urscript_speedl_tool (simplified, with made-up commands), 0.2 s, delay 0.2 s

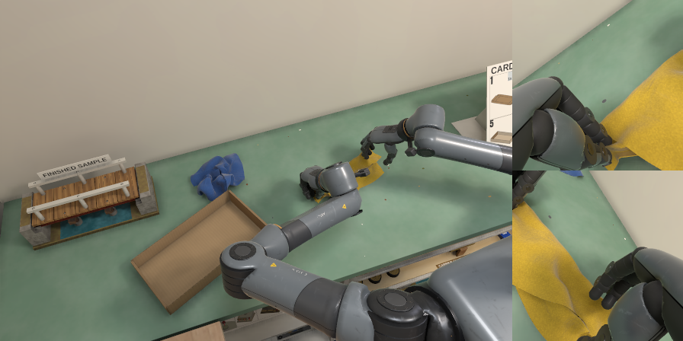R 304 967 823, 0 100 1, -82 0 57, 42, tips 17 17 123, 26 76 124, 6 76 125, -15 76 121. L 114 1000 724, 0 100 0, 49 0 -87, 0, tips 16 -38 125, 24 -52 125, 6 -51 126, -13 -48 121. Camera 1027, -5 77 63, 100 7 0

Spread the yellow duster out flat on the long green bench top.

right: speedl(in_tool([0.005, -0.013, -0.022, -0.01, 0.01, -0.69]), a=5)
right: rq_move(141)
right: set_thumb([0.000, 0.000, 0.000])
right: set_index([0.000, 0.000, 0.000])
right: set_middle([0.000, 0.000, 0.000])
right: set_ring([0.000, 0.000, 0.000])
left: speedl(in_tool([0.000, 0.000, 0.000, 0.00, 0.00, 0.00]), a=5)
left: rq_move(255)
left: set_thumb([0.000, 0.000, 0.000])
left: set_index([0.000, 0.000, 0.000])
left: set_middle([0.000, 0.000, 0.000])
left: set_ring([0.000, 0.000, 0.000])
